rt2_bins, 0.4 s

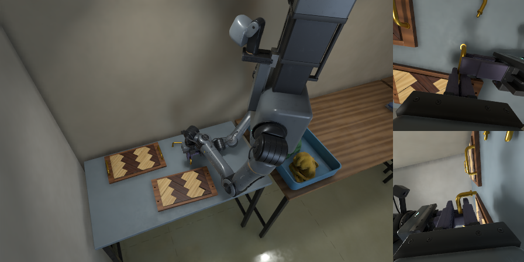R 390 -58 89, 88 47 6, 6 3 -100, 24. L 382 -24 89, 4 2 -100, -89 -46 -5, 9. Camera 244 831 1305, 8 -66 -75, -99 -16 4

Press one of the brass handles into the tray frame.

0 128 128 128 128 128 128 191 147 140 127 128 128 128 255
